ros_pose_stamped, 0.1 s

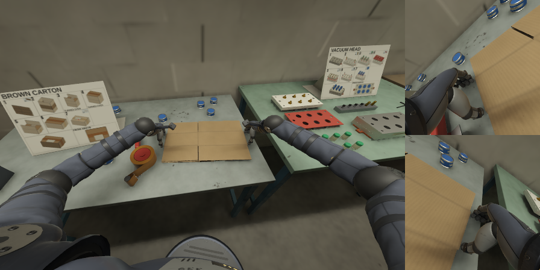R 671 -156 796, -1 10 -99, 99 12 0, 69, tips 15 5 124, 21 89 125, 4 89 125, -12 90 122, -27 88 110. L 581 306 795, 0 0 -100, -97 -26 0, 70, tips 15 -5 124, 21 -89 125, 4 -89 125, -12 -90 122, -27 -91 108. Base. Head 9 47. Camera 128 13 1357, 67 11 -73, 16 -99 0
right_pose: {position: {x: 0.6708, y: -0.1557, z: 0.7957}, orientation: {x: -0.664, y: -0.746, z: -0.035, w: 0.038}}
right_gripper: {position: 0.0693}
right_thumb: {thumb_x: 0.0150, thumb_y: 0.0047, thumb_z: 0.1243}
right_index: {index_x: 0.0210, index_y: 0.0889, index_z: 0.1255}
right_middle: {middle_x: 0.0036, middle_y: 0.0892, middle_z: 0.1250}
right_ring: {ring_x: -0.0124, ring_y: 0.0899, ring_z: 0.1217}
right_little: {little_x: -0.0270, little_y: 0.0877, little_z: 0.1096}
left_pose: {position: {x: 0.5811, y: 0.3061, z: 0.7947}, orientation: {x: 0.792, y: -0.610, z: 0.001, w: 0.000}}
left_gripper: {position: 0.0696}
left_thumb: {thumb_x: 0.0150, thumb_y: -0.0046, thumb_z: 0.1241}
left_index: {index_x: 0.0210, index_y: -0.0890, index_z: 0.1253}
left_middle: {middle_x: 0.0041, middle_y: -0.0894, middle_z: 0.1252}
left_ring: {ring_x: -0.0124, ring_y: -0.0902, ring_z: 0.1216}
left_little: {little_x: -0.0273, little_y: -0.0913, little_z: 0.1081}
base: {forward: 0.0000, left: 0.0000, turn_left: 0.000}
head: {pan: 0.158, tilt: 0.820}

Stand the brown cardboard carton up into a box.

right_pose: {position: {x: 0.6681, y: -0.1455, z: 0.8005}, orientation: {x: -0.662, y: -0.748, z: -0.028, w: 0.036}}
right_gripper: {position: 0.0695}
right_thumb: {thumb_x: 0.0152, thumb_y: 0.0045, thumb_z: 0.1243}
right_index: {index_x: 0.0202, index_y: 0.0895, index_z: 0.1254}
right_middle: {middle_x: 0.0039, middle_y: 0.0890, middle_z: 0.1252}
right_ring: {ring_x: -0.0125, ring_y: 0.0895, ring_z: 0.1217}
right_little: {little_x: -0.0274, little_y: 0.0910, little_z: 0.1086}
left_pose: {position: {x: 0.5832, y: 0.2983, z: 0.7945}, orientation: {x: 0.792, y: -0.610, z: 0.001, w: 0.001}}
left_thumb: {thumb_x: 0.0152, thumb_y: -0.0044, thumb_z: 0.1241}
left_middle: {middle_x: 0.0041, middle_y: -0.0891, middle_z: 0.1253}
left_ring: {ring_x: -0.0125, ring_y: -0.0900, ring_z: 0.1216}
left_little: {little_x: -0.0276, little_y: -0.0921, little_z: 0.1079}
